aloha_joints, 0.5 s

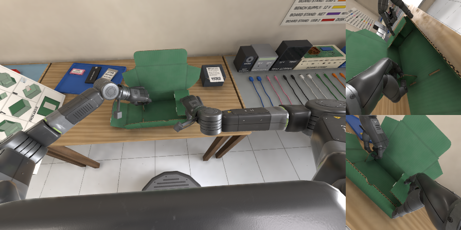R joints 60 43 -96 124 1 -69 84, 419 -83 860, 28 6 -96, 92 27 29, 62, tips 15 -6 125, 15 98 126, 6 43 74, -9 40 65, -22 39 59. L joints 44 39 -57 92 70 -50 -48, 497 120 823, 29 1 -96, -17 98 -4, 0, tips 17 -37 106, 19 -51 108, 6 -45 62, -10 -43 56, -22 -42 51. Torso joints 328. Base. Head -3 58. Camera 69 -4 1405, 52 -3 -85, -6 -100 0
[0.765, 0.681, -1.001, 1.613, 1.224, -0.875, -0.838, 0.00, 0.017, -0.037, 0.106, 0.019, -0.051, 0.108, 0.006, -0.045, 0.062, -0.010, -0.043, 0.056, -0.022, -0.042, 0.051, 1.040, 0.751, -1.675, 2.167, 0.015, -1.202, 1.465, 0.64, 0.015, -0.006, 0.125, 0.015, 0.098, 0.126, 0.006, 0.043, 0.074, -0.009, 0.040, 0.065, -0.022, 0.039, 0.059, 0.328, 0.000, 0.000, 0.000, -0.061, 1.007]

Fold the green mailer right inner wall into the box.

[0.764, 0.680, -1.002, 1.611, 1.223, -0.875, -0.840, 0.00, 0.019, -0.054, 0.095, 0.024, -0.034, 0.095, 0.006, -0.045, 0.062, -0.010, -0.043, 0.055, -0.021, -0.041, 0.052, 1.032, 0.759, -1.678, 2.153, -0.011, -1.170, 1.461, 0.00, 0.017, 0.045, 0.119, 0.018, 0.051, 0.121, 0.006, 0.043, 0.068, -0.010, 0.040, 0.059, -0.021, 0.040, 0.055, 0.328, 0.000, 0.000, 0.000, -0.060, 1.007]
